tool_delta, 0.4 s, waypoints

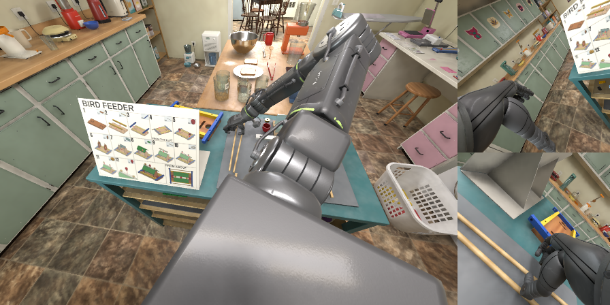R 27 522 517, 0 100 0, -99 0 14, 21, tips 13 16 91, 13 64 92, 5 36 63, -8 34 56, -18 33 51. L -501 365 16, -18 97 18, 68 26 -68, 81, tips 13 10 103, 18 -89 104, 3 -90 105, -11 -90 102, -24 -88 86. Base. Head -60 52. Camera 557, 0 79 61, 100 0 0

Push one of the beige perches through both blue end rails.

R500509500500500500511t499492501i499507501m500500500r500500500l500500500 L500500500500500500500 B500500500 E500500
